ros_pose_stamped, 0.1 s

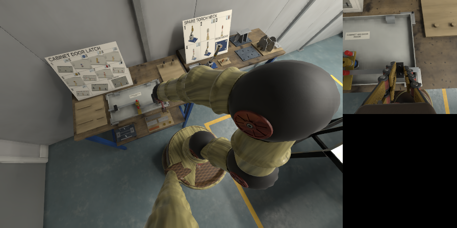R 430 64 63, 42 -4 -91, -9 -100 0, 19. Base. Camera 26 166 755, 36 -18 -92, -44 -90 0
pose: {position: {x: 0.4298, y: 0.0638, z: 0.0627}, orientation: {x: 0.975, y: -0.046, z: 0.216, w: 0.010}}
gripper: {position: 0.0188}
base: {forward: 0.0000, left: 0.0000, turn_left: 0.000}

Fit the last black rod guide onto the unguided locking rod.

pose: {position: {x: 0.4292, y: 0.0643, z: 0.0570}, orientation: {x: 0.975, y: -0.045, z: 0.217, w: 0.010}}
gripper: {position: 0.0090}
base: {forward: 0.0000, left: -0.0002, turn_left: 0.000}
